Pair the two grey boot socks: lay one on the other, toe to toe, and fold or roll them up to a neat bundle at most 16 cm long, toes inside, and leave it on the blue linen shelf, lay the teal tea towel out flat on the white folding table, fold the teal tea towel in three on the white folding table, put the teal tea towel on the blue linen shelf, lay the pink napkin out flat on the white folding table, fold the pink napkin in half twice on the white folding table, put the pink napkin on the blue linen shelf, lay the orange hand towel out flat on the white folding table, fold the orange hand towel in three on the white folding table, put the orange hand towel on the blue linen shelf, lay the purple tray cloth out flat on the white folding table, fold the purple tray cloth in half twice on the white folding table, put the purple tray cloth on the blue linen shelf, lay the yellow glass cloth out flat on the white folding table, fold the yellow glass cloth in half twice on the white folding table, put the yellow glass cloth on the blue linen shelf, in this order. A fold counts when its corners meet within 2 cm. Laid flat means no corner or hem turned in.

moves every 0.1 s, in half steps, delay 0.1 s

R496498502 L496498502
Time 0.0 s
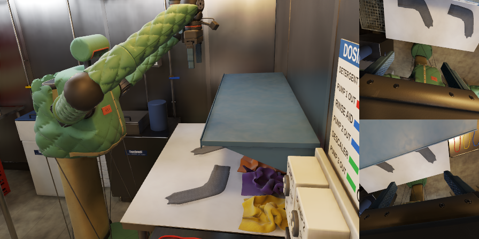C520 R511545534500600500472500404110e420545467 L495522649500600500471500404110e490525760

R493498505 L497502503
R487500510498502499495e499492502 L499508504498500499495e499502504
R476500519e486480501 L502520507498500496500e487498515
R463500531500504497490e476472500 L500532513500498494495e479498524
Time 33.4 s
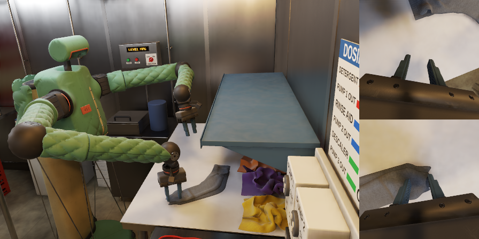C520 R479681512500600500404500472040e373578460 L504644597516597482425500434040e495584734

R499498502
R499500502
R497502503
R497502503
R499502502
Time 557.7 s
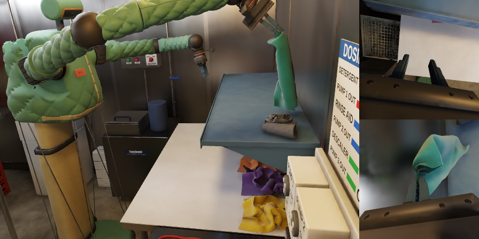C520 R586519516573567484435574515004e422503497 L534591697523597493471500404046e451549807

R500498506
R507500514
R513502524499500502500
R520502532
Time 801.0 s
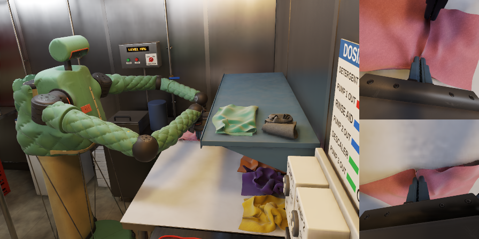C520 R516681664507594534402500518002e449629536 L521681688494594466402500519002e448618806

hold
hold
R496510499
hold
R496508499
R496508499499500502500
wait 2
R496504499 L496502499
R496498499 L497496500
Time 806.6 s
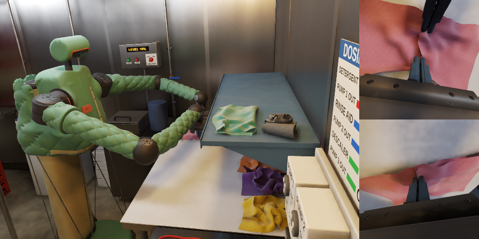C520 R518680671509589545402500518002e448634538 L521680689493592462402500518002e446618808

hold
R497496500500500500510
hold
R498496499500500500504
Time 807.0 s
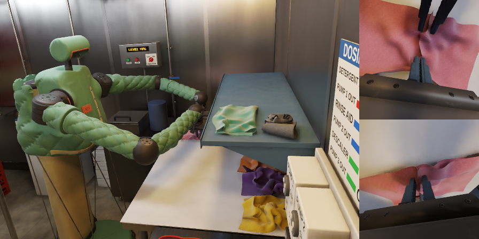C520 R518680671509589545402500518016e448634538 L521680689493592462402500518002e446618808

R497492497
R497486497501500498503
R497478497
R495472496500500500503
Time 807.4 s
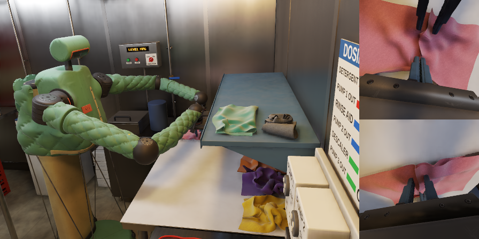C520 R518679671509589545402500518023e448633537 L521680689493592462402500518002e446618808

R497472495
R497476492500500500504
R495480488497500500500
R493482481494500500506
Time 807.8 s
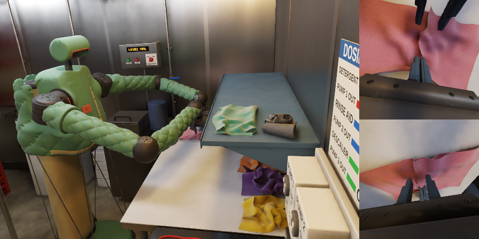C520 R517674670509589545402500518030e449631536 L521680689493592462402500518002e446618808

R490486475490500502500
R489488470487500502505
R491488471485500503500
R493490471483500504503
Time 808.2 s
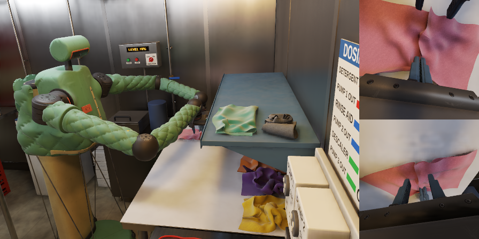C520 R516671665508592539402500518041e449626534 L521680689493592462402500518002e446618808

R492490472483500504500
R491490474485500503500
R490492481489500501500
R492496488493500502500
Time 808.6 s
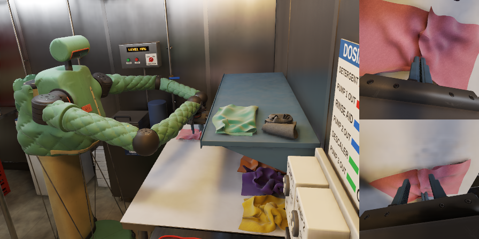C520 R515670660505596528402500518044e450620534 L521680689493592462402500518002e446618808

hold
R498496499499500502505
R498496499
hold
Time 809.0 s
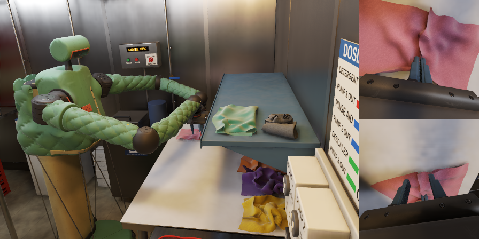C520 R514670658504597524402500518048e451619534 L521680689493592462402500518002e446618808

R497498497498500499497
hold
hold
hold
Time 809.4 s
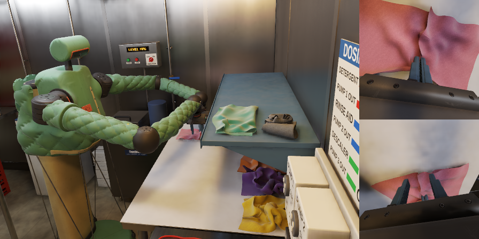C520 R514670658504597524402500518046e451618534 L521680689493592462402500518002e446618808

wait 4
R499498504501500498495
R502502513503500500484
R504508520
R505512525500500500485
R505514528
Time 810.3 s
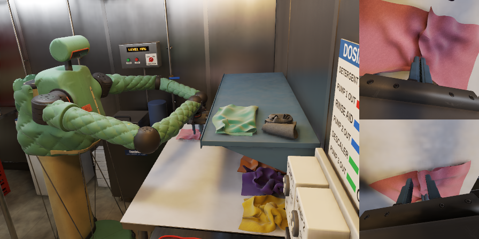C520 R515671661504597525402500518030e451620536 L521680689493592462402500518002e446618808

R504516527500500500497
R503516518
R501516511
R499520504
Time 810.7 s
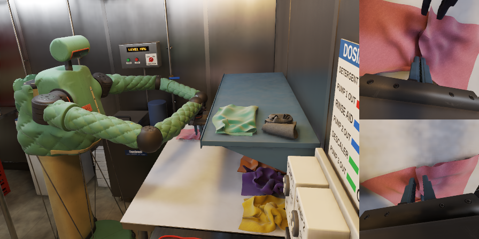C520 R517675666504597524402500518018e453621542 L521680689493592462402500518002e446618808

R497522500
R497518497
R497512497
hold
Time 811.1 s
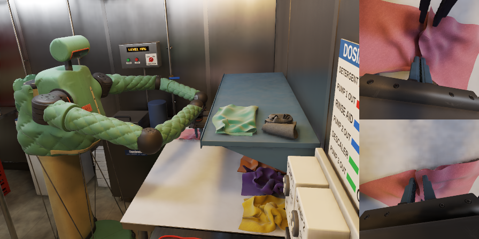C520 R517680667504597524402500518018e453624543 L521680689493592462402500518002e446618808

hold
R497496500
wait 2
R498498499
R498500499 L497498497
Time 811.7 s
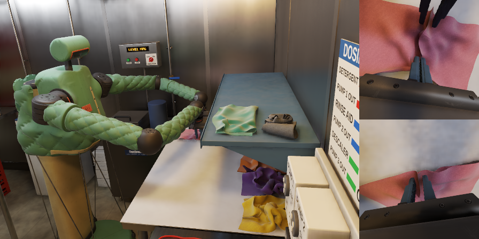C520 R517681667504597524402500518018e453624543 L521680689493592462402500518002e446618808

R497500500 L497500497
R497500500 L497500497
R497500500 L497500497
R496500499500500500504 L497500497500500500514
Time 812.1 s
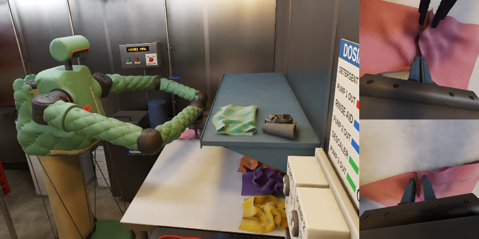C520 R517681667504597524402500518018e453625543 L521680688493592462402500518002e446618808

R497498497 L498498499500500500507
R497496497
hold
R498498499 L497496497500500500497
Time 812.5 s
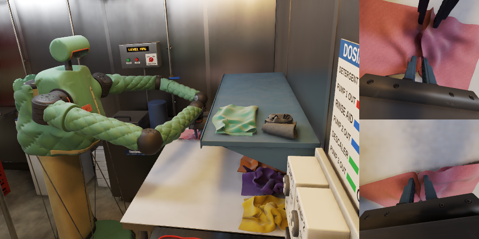C520 R517681667504597524402500518021e453625543 L521680688493592462402500518009e446618808

R498500499
L497496500500500500506
L497496500
hold
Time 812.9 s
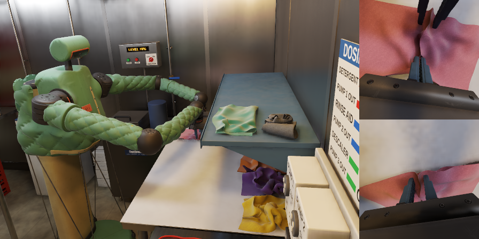C520 R517681667504597524402500518021e453625543 L521680688493592462402500518003e446618808

R497500500 L498494499
hold
hold
hold
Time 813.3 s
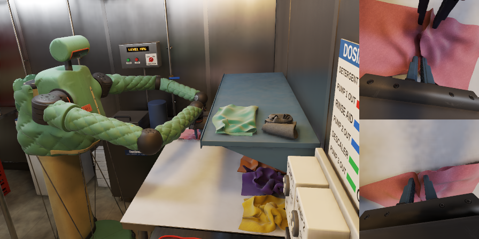C520 R517681667504597524402500518021e453625543 L521680688493592462402500518008e446618808

L497498497
L497500497
L497500497
L497500497
L497500497
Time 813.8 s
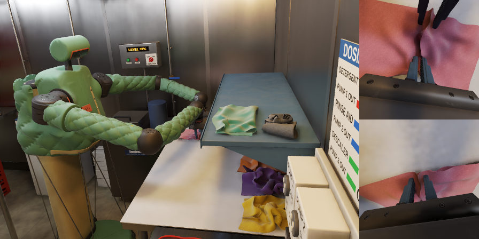C520 R517681667504597524402500518021e453625543 L521680688493592462402500518008e446619808

hold
hold
hold
L498500499
hold
hold
hold
hold
hold
L497500497
hold
hold
hold
hold
hold
hold
L497498500
hold
L497500497
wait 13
R497498497501500498504 L498498499500500500508
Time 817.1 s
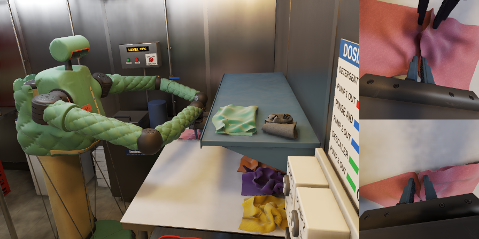C520 R517681667504597524402500518021e453625543 L521680688493592462402500518008e446619808

R497496497
L497500497
hold
R497498500500500500504 L496498499501500498508
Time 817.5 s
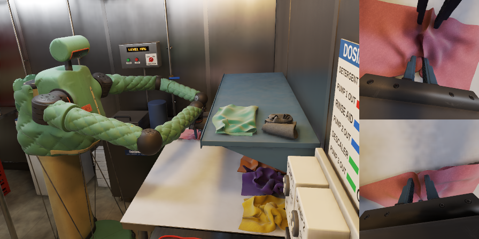C520 R517681667505597525402500518025e453625542 L521680688493592462402500518016e446619807

hold
R497500500500500500504 L497500500500500500508
hold
R497500500500500500505 L498500499500500500508
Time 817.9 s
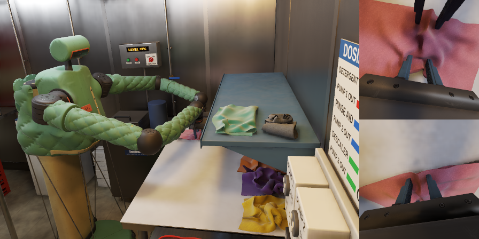C520 R517681667505597525402500518033e453625543 L521680688493592462402500518032e446619808

hold
R497500497500500500504 L497500497500500500508
hold
R498500499500500500504 L497500500500500497508
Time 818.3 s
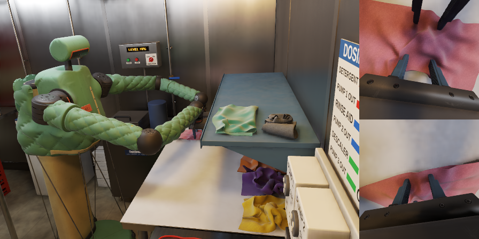C520 R517681667505597525402500518042e453625543 L521681688493592462402500518048e446619807

hold
L496500499500500500500
L497500497
hold
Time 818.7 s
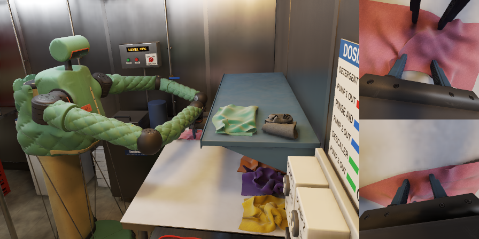C520 R517681667504597524402500518046e453625543 L521680688493592462402500518055e446619808

hold
hold
R497484492500498497504 L499484504501500496505
R496466486498498493510 L502470510499502492500
R496452486498498487500 L505456512499502489500
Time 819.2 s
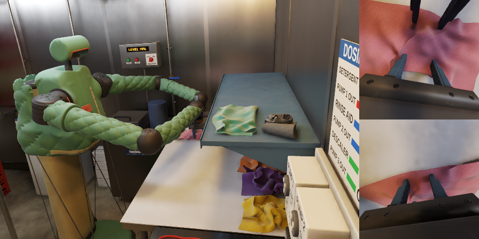C520 R517681666505597524402501518046e453624542 L521680689494592462402501518060e445618808

R495448488497498485504 L502450513502500486503
R495454490497498485500 L502454510501500483500
R498462493496498483504 L500462506501500483503
R501468493494498482500 L502464504501500483500
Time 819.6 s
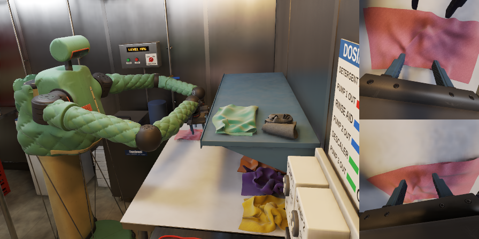C520 R516671664514596523402511516060e453618538 L522671691503592462402511519063e442614811

R502470491493498481504 L505464504501502480503
R502466491491498479500 L506464502502502476500
R499468492491498477505 L503468503504500474504
R502468491491498477500 L503466503504500474500
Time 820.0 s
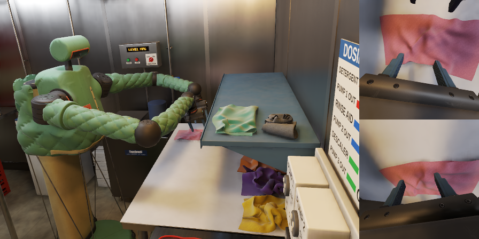C520 R517664663528594518404525514068e453611536 L523664692516592463405525520069e439611814

R501470493491496477504 L504464501502502473503
R502470494491496474500 L503468500503504471500
R504470493491496474503 L503470503503504471504
R501472493492496475500 L503472503502502473500
